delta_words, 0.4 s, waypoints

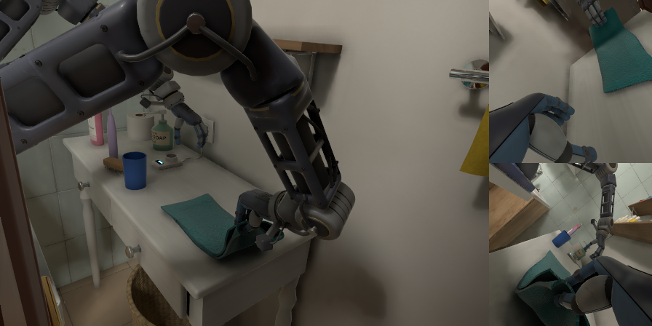R 24 357 542, -25 91 33, -57 -42 71, 2, tips 13 28 105, 18 43 106, 3 41 107, -10 38 101. L -140 308 884, 3 100 1, -96 3 30, 55, tips 13 -5 104, 17 -73 105, 4 -73 105, -10 -74 103. Camera 1200, 3 38 93, 100 -8 0

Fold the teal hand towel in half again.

R left 31 up 28 away 36 tipnear 13 cw 1 tipright 10 close 2t504535482i497480490m501488493r500499499 L right 0 ccw 1 open 1t500500500i500500500m500500500r500500500
